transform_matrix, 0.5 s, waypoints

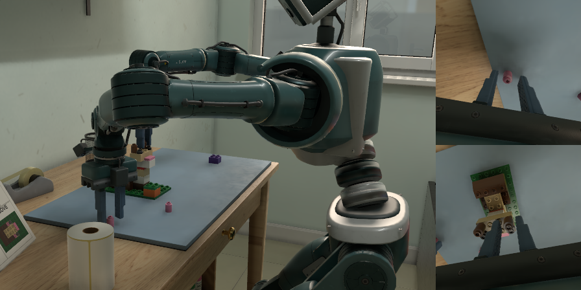R 477 2 139, 1 0 -100, -3 -100 0, 25. L 419 264 39, 0 -1 -100, -42 -91 0, 34. Base. Camera -134 1160 449, 32 -92 -23, -94 -34 4
right matrix: 0.999 -0.032 0.007 0.477 -0.032 -0.999 0.000 0.002 0.007 0.000 -1.000 0.139; gripper: 0.025
left matrix: 0.908 -0.419 0.002 0.419 -0.419 -0.908 -0.005 0.264 0.004 0.004 -1.000 0.039; gripper: 0.034
base: 0.000 0.000 0.000

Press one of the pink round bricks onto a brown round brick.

right matrix: 0.999 -0.032 0.007 0.478 -0.032 -0.999 0.000 0.002 0.007 0.000 -1.000 0.153
